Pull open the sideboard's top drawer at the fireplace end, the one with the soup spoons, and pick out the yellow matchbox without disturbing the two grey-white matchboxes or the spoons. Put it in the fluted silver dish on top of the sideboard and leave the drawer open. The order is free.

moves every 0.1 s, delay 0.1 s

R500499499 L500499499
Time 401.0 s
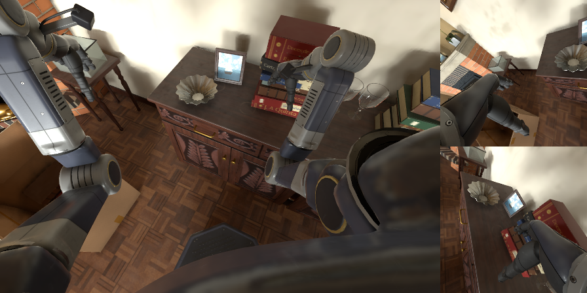C560 R547607359500600500466500594096t515488623i521606624m504606625r487607622l472604602e545620299 L418581343500600500535500406096t515512623i521394624m504394625r487393622l472396602e431597285

Rm500498500
Ri498500500m500481499r500489501l500498501
Ri496500500m500456485r500458494l502476507
Ri495500500m502444462r502436467l506446496
Rm502457456r503447447l507438468
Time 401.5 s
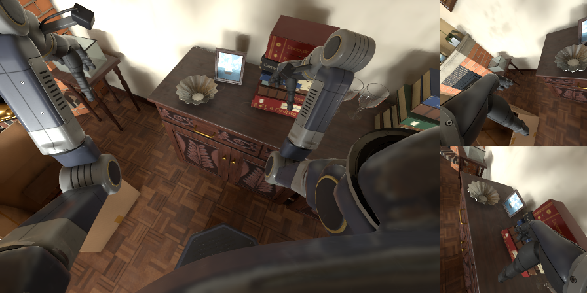C560 R547607359500600500466500594087t515488623i518605624m504574618r487579621l473591608e545620299 L418581343500600500534500406096t515512623i521394624m504394625r487393622l472396602e431597285

Ri498500500m502481467r502476454l504461454
Rr501496475l502487462
Rm500499494l500501484
Rt500501500i499499500m500500496r500500496l501500495
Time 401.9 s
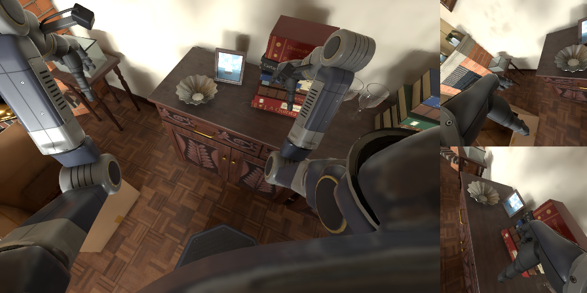C560 R547607359500600500466500594072t515488623i516605624m506544578r490540569l478539563e545620299 L418581343500600500534500406096t515512623i521394624m504394625r487393622l472396602e431597285

R496503498501500500500t500509501i499491501l501500497
R490508496503501500500t500512501i500489501
R481515494505502501500t500515501i500485501l500500499
R472523492507503502500t500513500i500487500
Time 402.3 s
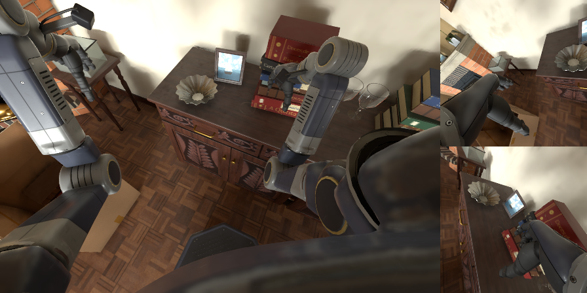C560 R544609358500600503467497594057t515497624i515595625m506544575r490540566l479539560e544622296 L418581343500600500535500406096t515512623i521394624m504394625r487393622l472396602e430597285

R466528490509504502500t500513500i500487500
R463531490510504502500t500514500i500488500
R461533490511504502500t500508500i500494500m500500499
R461534489511504502500t501518498i502484498m500500497r500500498l500500498
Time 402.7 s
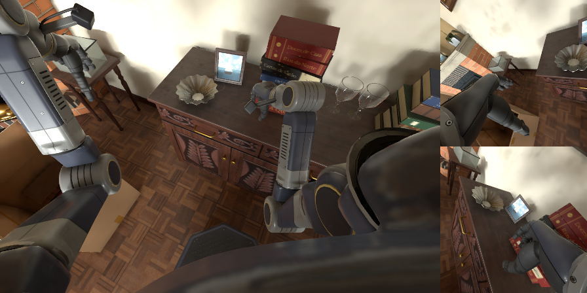C560 R529623355498599516472484595033t515514624i515579625m506544575r490540566l478539560e542629272 L418581343500600500535500406096t515512623i521394624m504394625r487393622l472396602e431597285

R462534490511505502500t500502500i500498500m500499500r500500501l501500500
R462534492511505503500t500506499i500492499m500499500r500501500l501500500 L500500499
R461534494511504503500t500494501i499506501m500500502r500500501
R461535496511504502500
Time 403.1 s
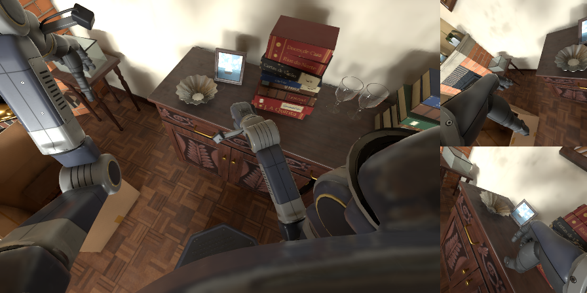C560 R512638352496595532480468593021t515521624i516572625m506543574r490540566l479539559e551629249 L418581343500600500535500406096t515512623i521394624m504394625r487393622l472396602e431597285

R462536498511504502500t500496501
R463537501512505503500
R464537506512505503500
R466537510512504503500
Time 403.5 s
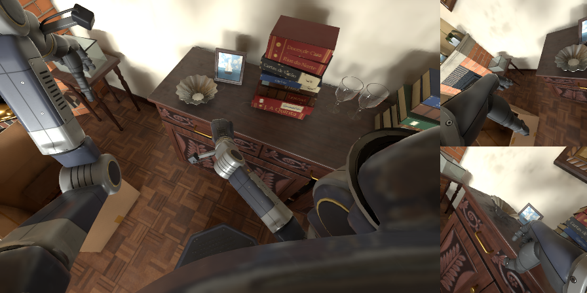C560 R495654353496588548487452587028t515517625i515577625m506544575r490540566l479539559e554628246 L418581343500600500535500406096t515512623i521394624m504394625r487393622l472396602e431597285

R470535513511504503500
R475531515510504503500
R482522514508504502500
R490514510505502501500
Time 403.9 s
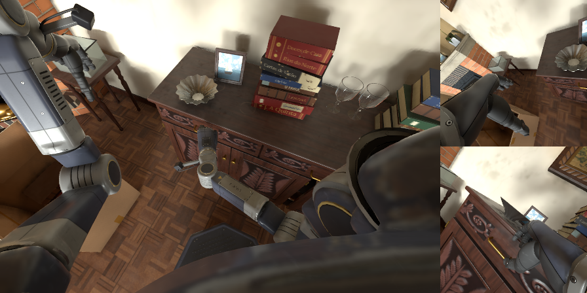C560 R482669359496579561494439579028t515517625i515577625m506544575r490540566l479539559e549630259 L418581343500600500535500406096t515512623i521394624m504394625r487393622l472396602e431597285

R495507505503501501500
R499503502
R500501500
hold
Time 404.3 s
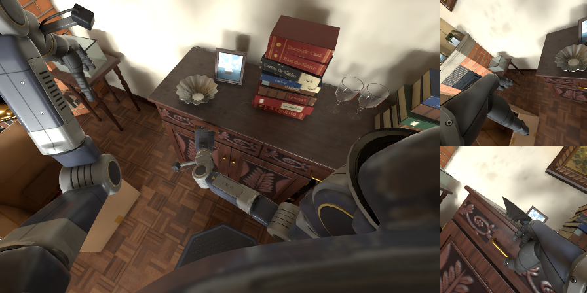C560 R480672362497577564496436576028t515517625i515577625m506544575r490540566l479539559e546630265 L418581343500600500535500406096t515512623i521394624m504394625r487393622l472396602e431597285

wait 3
R501499499
R501498499
hold
hold
R501501500t500502500i500499500
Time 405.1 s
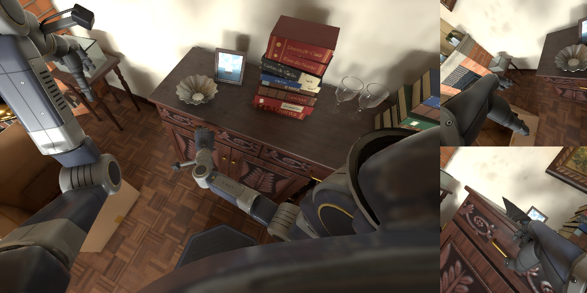C560 R480672362496577564496436577028t515517625i515577625m506544575r490540566l479539559e546630264 L418581343500600500535500406096t515512623i521394624m504394625r487393622l472396602e431597285

R501504503t500505500i500497500m500500499
R500507506t500511498i500491499m500500498r500500499l500500499
R500509508t500503500i500498500m500500499r500500501l499500500
R500510509t500511498i501490498m500500499r500500499l500500499
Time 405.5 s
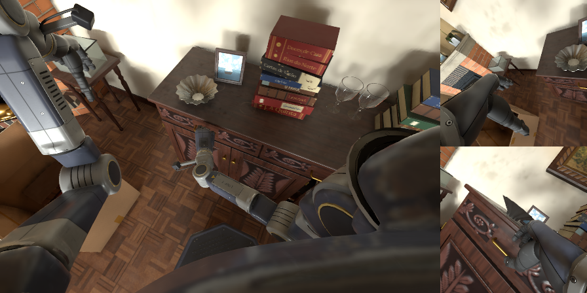C560 R480674364497577564496436576018t515524624i515572625m506544573r490540565l479539559e544630267 L418581343500600500535500406096t515512623i521394624m504394625r487393622l472396602e431597285

R500510509t500499501i500498501m500500501r500500501l500500501
R500510509t500504499i500494499r500500499l501500500
R501510508t501513496i501486496m500500498r500501498l500500498
R501509508t499500500i500498500m500500501r500500501l501500500
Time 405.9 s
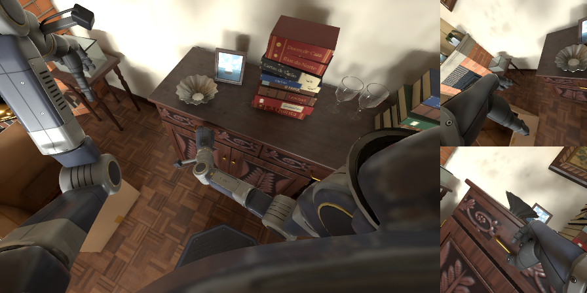C560 R480679368497577564496436577012t515528624i516567625m506543574r490540566l479539559e542629271 L418581343500600500535500406096t515512623i521394624m504394625r487393622l472396602e431597285

R500509508t500505499i500495499m500500499r500500499l500500499
R500508507t499494503i499506503m500500502r500500502l500500502
R500504503t500505499i500495499m500501500r500500499l500501500
Rt500497501i499503501m500500501r500500501l500500501
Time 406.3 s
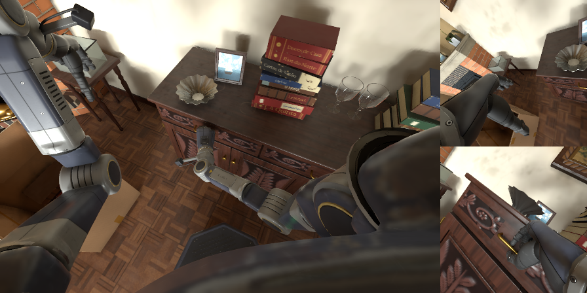C560 R480683371497577564496436576005t515532623i516562624m506543573r490540565l479539559e540629274 L418581343500600500535500406096t515512623i521394624m504394625r487393622l472396602e431597285

hold
Rt500501501i500500501m500500501
hold
Ri500497500
